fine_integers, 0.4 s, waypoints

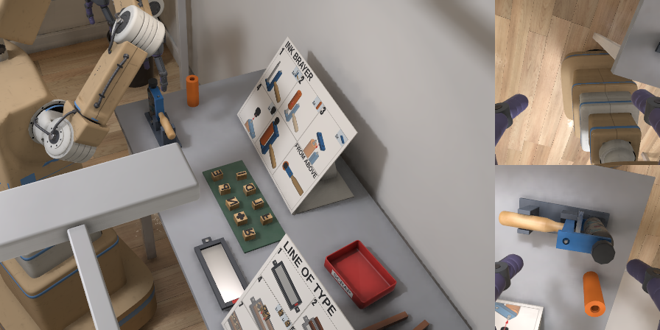R 394 -117 194, -1 0 -100, 21 98 0, 94, tips 0 -58 146, 0 53 147. L 390 126 228, 0 0 -100, 0 -100 0, 94, tips 0 57 146, 0 -53 147. Base. Camera -356 -1226 1266, 49 47 -74, 72 -69 4
39423,-11723,19405,-3381,-31184,27,9400,0,-5759,14626,0,5301,14686,38951,12647,22778,-31410,2,35,9387,0,5731,14645,0,-5316,14692,0,0,0

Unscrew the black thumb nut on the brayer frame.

40574,-9191,17815,-7408,-30505,-27,6554,0,-4542,14617,0,3408,14678,38945,12679,22779,-31412,-1,16,6703,0,4570,14648,0,-3584,14692,8,-6,1
